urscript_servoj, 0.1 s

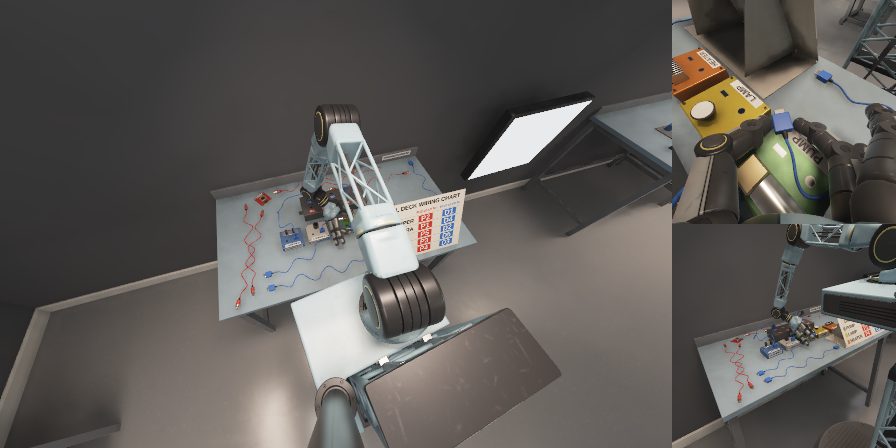R joints 8 75 11 91 -42 74 -92, 529 -133 901, -67 -49 -56, -59 81 0, 26, tips 0 -28 176, 30 110 168, 0 22 179, -30 112 168. Torso joints 753. Camera 3 176 1890, 49 -21 -85, -40 -92 0
servoj([0.1388, 1.3040, 0.1857, 1.5857, -0.7293, 1.2893, -1.6063])
rq_move(211)
set_thumb([0.000, -0.028, 0.176])
set_index([0.030, 0.110, 0.168])
set_middle([0.000, 0.022, 0.179])
set_ring([-0.030, 0.112, 0.168])
set_torso([0.753])

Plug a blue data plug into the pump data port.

servoj([0.1371, 1.3057, 0.1843, 1.5838, -0.7284, 1.2917, -1.6034])
rq_move(240)
set_thumb([0.000, -0.022, 0.176])
set_index([0.030, 0.124, 0.157])
set_middle([0.000, 0.017, 0.178])
set_ring([-0.030, 0.125, 0.157])
